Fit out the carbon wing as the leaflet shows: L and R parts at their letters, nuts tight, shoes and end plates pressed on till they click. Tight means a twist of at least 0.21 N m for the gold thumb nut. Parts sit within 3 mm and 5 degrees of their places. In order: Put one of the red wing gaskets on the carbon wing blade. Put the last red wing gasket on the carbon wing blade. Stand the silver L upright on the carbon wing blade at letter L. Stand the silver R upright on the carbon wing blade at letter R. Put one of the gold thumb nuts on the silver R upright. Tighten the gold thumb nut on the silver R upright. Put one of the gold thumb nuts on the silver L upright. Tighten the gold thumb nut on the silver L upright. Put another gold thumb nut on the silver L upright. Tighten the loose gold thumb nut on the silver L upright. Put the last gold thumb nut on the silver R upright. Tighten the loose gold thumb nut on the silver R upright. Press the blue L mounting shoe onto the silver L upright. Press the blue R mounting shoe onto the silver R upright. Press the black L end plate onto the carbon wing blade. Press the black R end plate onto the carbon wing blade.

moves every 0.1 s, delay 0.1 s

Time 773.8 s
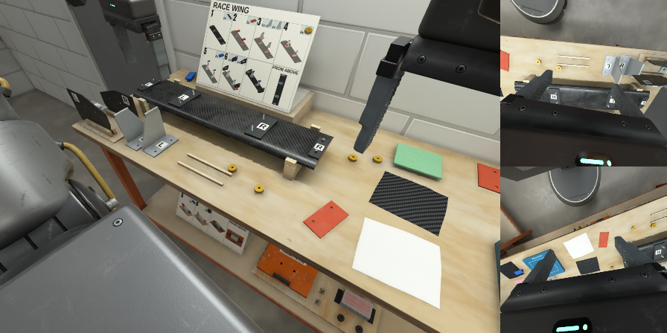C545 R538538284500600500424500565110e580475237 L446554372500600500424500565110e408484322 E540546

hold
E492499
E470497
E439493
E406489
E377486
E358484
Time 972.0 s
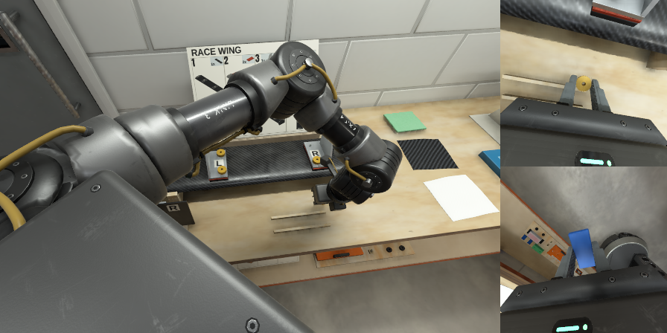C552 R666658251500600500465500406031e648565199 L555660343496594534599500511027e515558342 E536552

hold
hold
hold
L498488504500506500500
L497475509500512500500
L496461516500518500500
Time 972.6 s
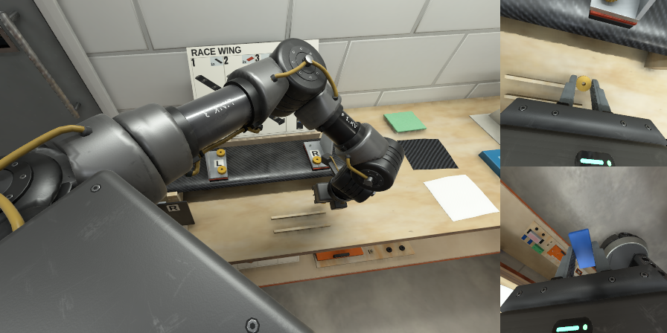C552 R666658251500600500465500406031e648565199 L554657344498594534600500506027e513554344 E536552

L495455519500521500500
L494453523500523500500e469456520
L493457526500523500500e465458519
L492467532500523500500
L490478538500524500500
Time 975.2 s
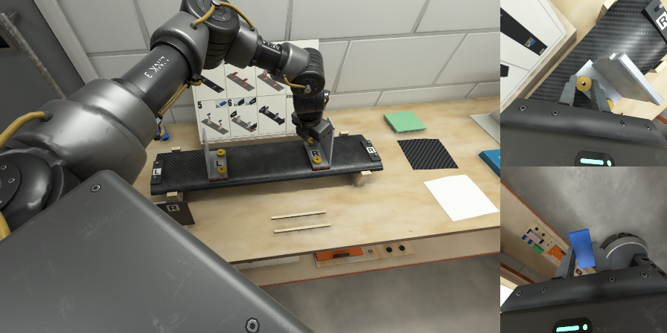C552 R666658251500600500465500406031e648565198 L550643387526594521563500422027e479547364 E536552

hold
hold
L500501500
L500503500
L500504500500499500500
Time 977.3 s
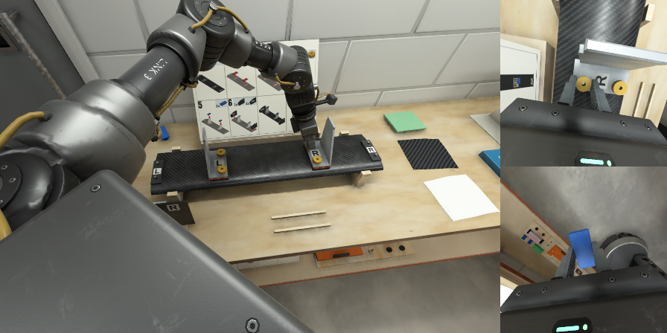C552 R666658251500600500465500406031e648565199 L551645387534594498496500400026e477549365 E536552

hold
hold
L501499500
L500494500501496500500
L500489500501491500500
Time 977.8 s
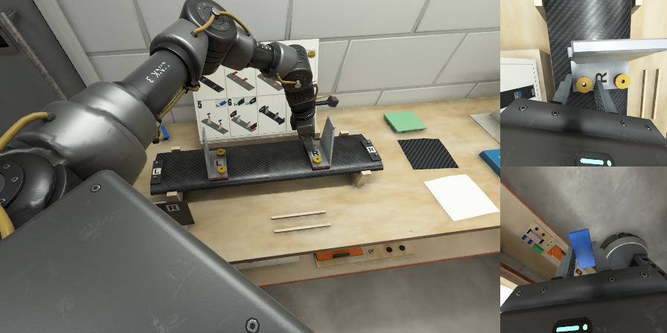C552 R666658251500600500465500406031e648565198 L551646387534594495486499401040e477550365 E536552

L499489501500480500500
L499491501500471500500
L499495500500464500500
L500497501500462500500
L500500504500464500500
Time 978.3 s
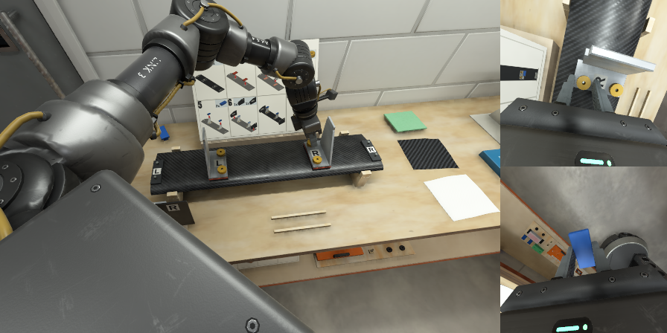C552 R666658251500600500465500406031e648565198 L551642387533594510529500404032e474549366 E536552

L501501507500469500500
L501503505500481500500
L500505503500492500500
L499505501
hold
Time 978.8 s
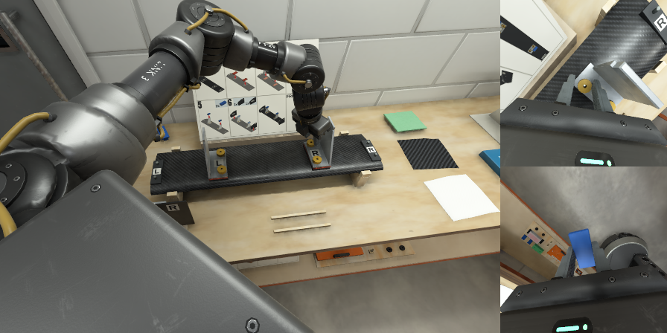C552 R666658251500600500465500406031e648565199 L551642390527594521561500421033e477551365 E536552

L499505500
hold
hold
L493505501
L487505502
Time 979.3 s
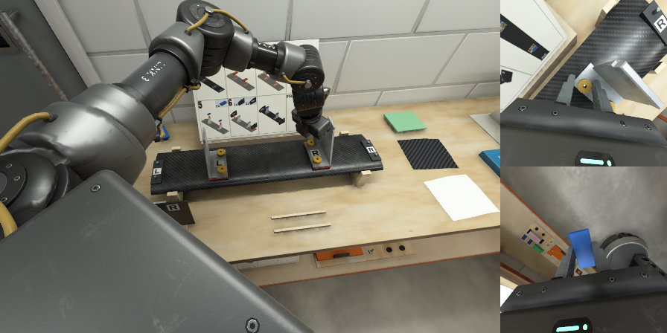C552 R666658251500600500465500406031e648565199 L551642390528594521561499421032e476551365 E536552

L483506507
L484506512
L490506516
L497506516
L505506512
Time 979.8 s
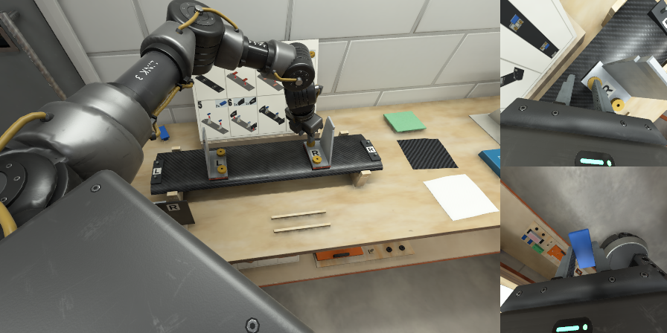C552 R666658251500600500465500406031e648565199 L546642394528594520561499421033e473552367 E536552

L510506505
L512506497
L512506490
L508506485
L501506483e501498500
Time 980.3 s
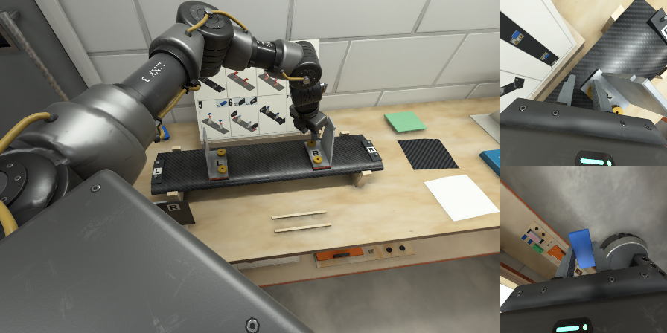C552 R666658251500600500465500406031e648565198 L551642394528594521562500421031e477552365 E536552

L493506486
L487506494
L484506504
L484506511
L490506515
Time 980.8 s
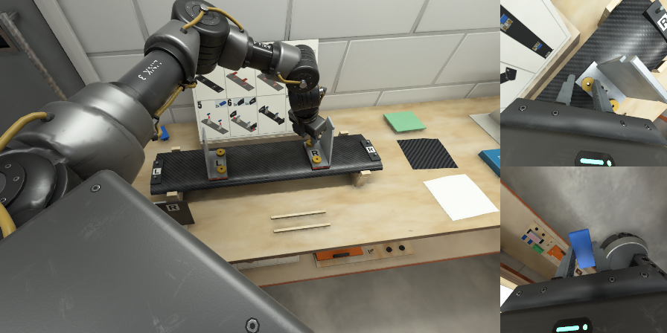C552 R666658251500600500465500406031e648565199 L547642391528594521561499421033e473551367 E536552

L497506516
L504506512
L510506505
L512506497
L512506489
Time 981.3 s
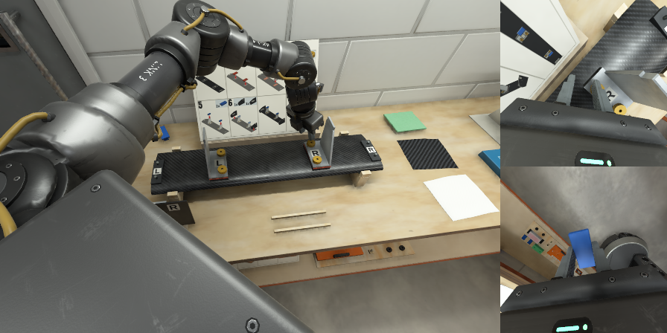C552 R666658251500600500465500406031e648565199 L549642396528594521561499421032e477551366 E536552

L507506484
L501506482
L492506487
L487506494
L484506503
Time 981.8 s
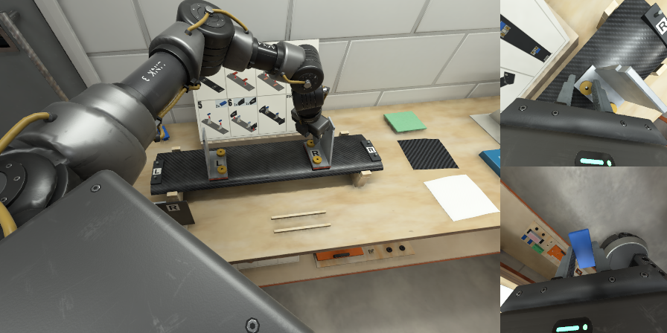C552 R666658251500600500465500406031e648565199 L550642390528594521561500421032e475551366 E536552

L485506511
L490506516
L497506516
L505506511
L510506505
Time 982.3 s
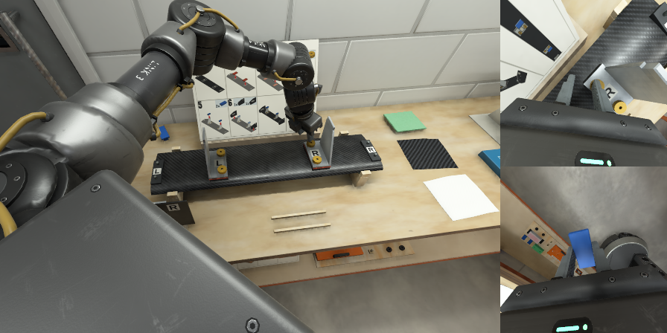C552 R666658251500600500465500406031e648565199 L547643395528594520561499421033e474552366 E536552

L512506497
L512506490
L507506484
L501506483
L493506487
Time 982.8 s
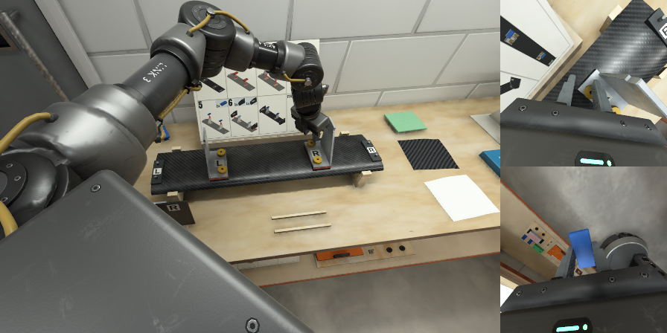C552 R666658251500600500465500406031e648565198 L551643392528594521561500421032e477552365 E536552

L487506494
L484506503
L485506511
L490506516
L496506516
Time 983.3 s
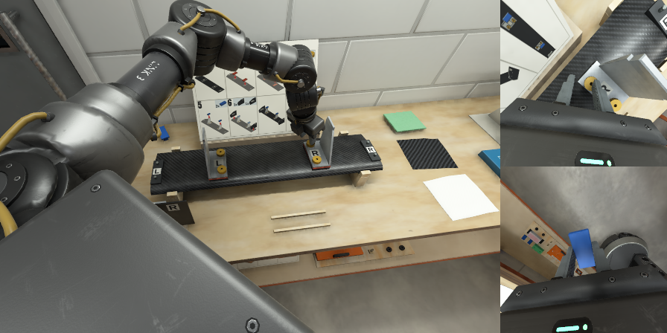C552 R666658251500600500465500406031e648565199 L547643392528594521561499421034e472552367 E536552

L504506512
L510506505
L512506497
L512506490
L508506485
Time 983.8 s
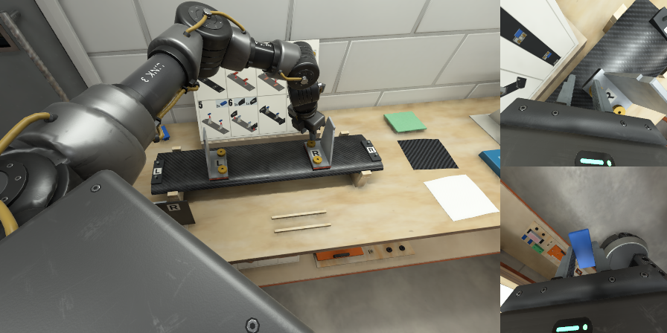C552 R666658251500600500465500406031e649565199 L550643395528594521561500421031e477552365 E536552

L501506484
L493506487
L487506493
L484506503
L485506511e492498502
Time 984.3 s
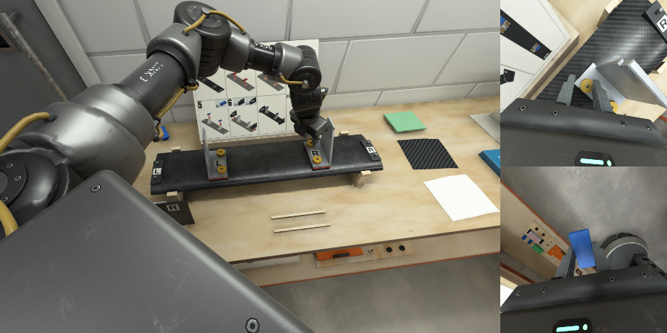C552 R666658251500600500465500406031e648565199 L549643390528594521561500421033e473552366 E536552

L490506516
L497506516
L504506511
L510506505
L512506497
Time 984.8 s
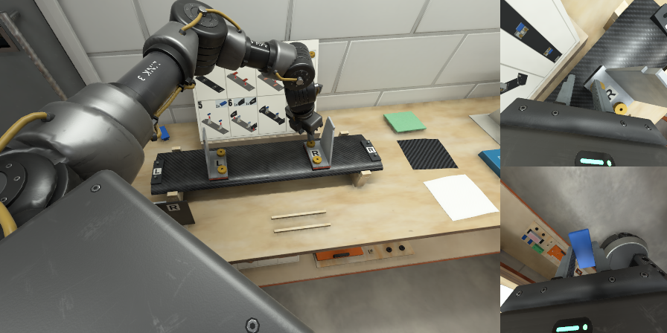C552 R666658251500600500465500406031e648565199 L548643395528594520561499421033e475552366 E536552

L512506490
L507506485
L501506483
L493506486
L487506493
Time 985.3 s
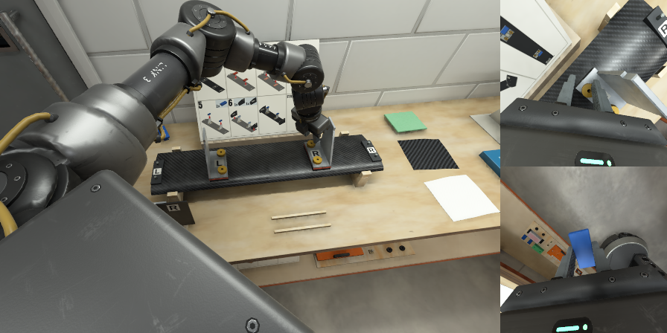C552 R666658251500600500465500406031e648565199 L551643391528594522561500421032e476551365 E536552

L484507503
L485507511
L490506516
L497506516
L504506512
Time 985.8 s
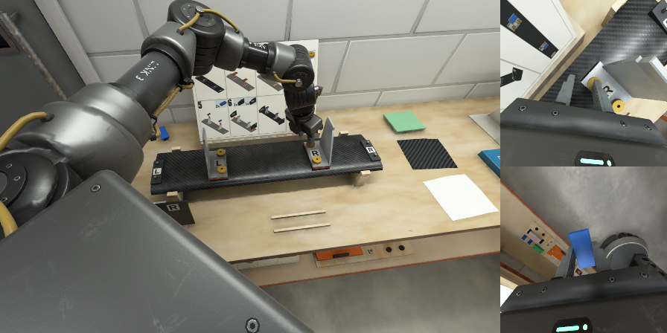C552 R666658251500600500465500406031e648565199 L546643394528594521561499421033e473552367 E536552

L510506505
L512506497
L512506490
L507506485
L502506483
